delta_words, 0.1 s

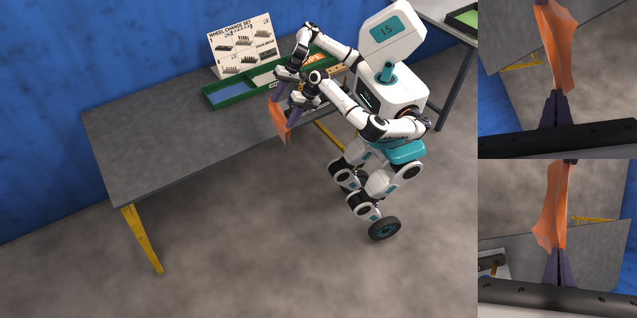R 72 1183 1386, -45 88 -13, -85 -47 -24, 2. L 126 1185 1204, -45 88 -13, 85 47 24, 2. Base. Camera 2264, -6 76 65, 100 8 0

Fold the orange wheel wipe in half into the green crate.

R away 1 tipaway 0 close 2 L away 1 tipaway 0 close 2 B505499447
